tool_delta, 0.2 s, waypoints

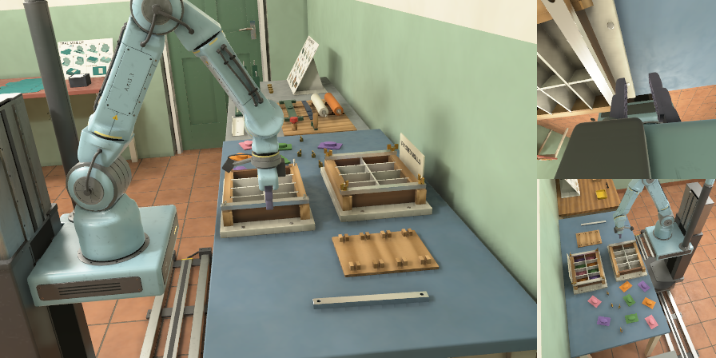R -33 504 1072, -1 100 0, 6 0 -100, 28. Base. Camera 603, -3 39 92, 100 7 0

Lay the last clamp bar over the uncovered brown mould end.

R525548500500500499500 B500500500
